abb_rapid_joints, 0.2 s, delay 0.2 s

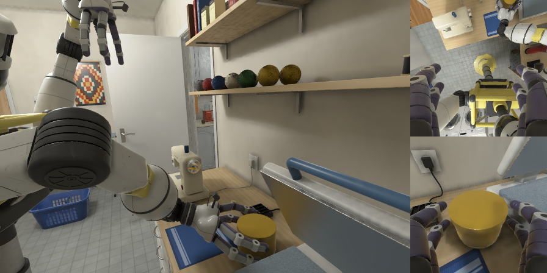R joints 105 5 -137 94 -151 73 43, 952 -117 61, 92 -18 -34, -19 -98 0, 172, tips 29 -99 235, 29 99 235, -29 99 235, -29 -99 235. L joints 164 19 -116 73 -25 115 -38, 434 173 763, 0 0 -100, 0 -100 0, 202, tips 29 117 235, 29 -117 234, -29 -117 234, -29 117 234. Torso joints 582. Camera 713 -764 592, 12 97 -21, 99 -13 -6
T_ROB_R: MoveAbsJ [105.0,5.1,-137.5,93.9,-151.2,73.0,43.0], vmax, fine, tool0;
T_ROB_R: g_MoveTo 172.5;
T_ROB_R: Set_thumb [29.5,-99.2,234.5];
T_ROB_R: Set_index [29.5,98.9,234.7];
T_ROB_R: Set_middle [-29.5,98.6,234.7];
T_ROB_R: Set_ring [-29.5,-98.8,234.7];
T_ROB_L: MoveAbsJ [164.2,19.0,-115.9,72.7,-24.9,115.2,-37.7], vmax, fine, tool0;
T_ROB_L: g_MoveTo 201.7;
T_ROB_L: Set_thumb [29.5,116.9,234.5];
T_ROB_L: Set_index [29.5,-116.9,234.5];
T_ROB_L: Set_middle [-29.5,-116.9,234.5];
T_ROB_L: Set_ring [-29.5,116.9,234.5];
Set_torso [581.6];

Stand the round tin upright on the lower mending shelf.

T_ROB_R: MoveAbsJ [105.0,5.0,-137.4,94.0,-151.1,73.1,42.9], vmax, fine, tool0;
T_ROB_R: g_MoveTo 163.2;
T_ROB_R: Set_thumb [29.5,-90.2,234.5];
T_ROB_R: Set_index [29.5,93.9,234.7];
T_ROB_R: Set_middle [-29.5,93.6,234.7];
T_ROB_R: Set_ring [-29.5,-93.8,234.7];
